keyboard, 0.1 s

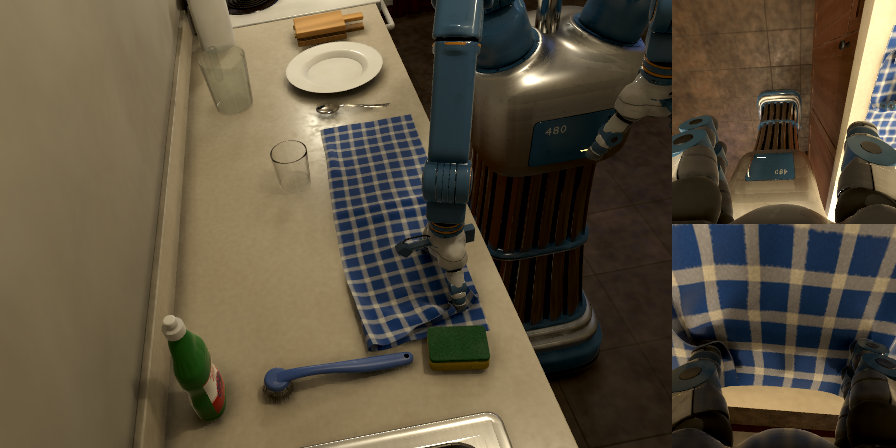R 103 828 690, 0 100 0, -21 0 98, 115, tips 0 -72 115, 16 71 117, -15 71 117. L 408 601 733, 0 100 0, -99 0 -14, 115, tips 0 72 116, 15 -71 117, -15 -71 117. Camera 850, -8 70 71, 99 12 0

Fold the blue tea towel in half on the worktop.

R> d1 s1 thumb 0 1 0
